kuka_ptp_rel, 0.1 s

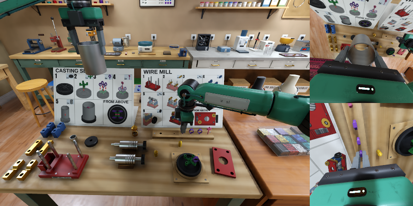R joints 95 25 -97 89 -85 86 -30, 625 -79 904, -1 -1 -100, -100 -7 1, 8. L joints 131 36 -104 74 -62 109 -142, 615 273 1255, 1 0 -100, 0 -100 0, 76. Torso joints 556. Base. Camera 145 9 1366, 83 8 -55, 9 -100 0

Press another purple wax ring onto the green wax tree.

R: GRIP(0.0)
L: GRIP(65.4)
